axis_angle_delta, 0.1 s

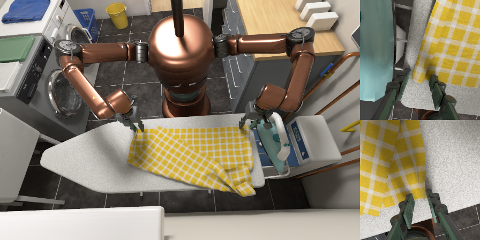R 577 -250 902, 0 0 -100, -7 -100 0, 29. L 599 313 904, 0 -6 -100, -8 -99 6, 44. Camera 964 22 1730, -45 -5 -89, 3 100 -7

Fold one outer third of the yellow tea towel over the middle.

right position: 0.0 0.8 -0.2; rotation: 0.71 0.25 0.65 0.1; gripper: 1.9
left position: 0.0 0.0 0.0
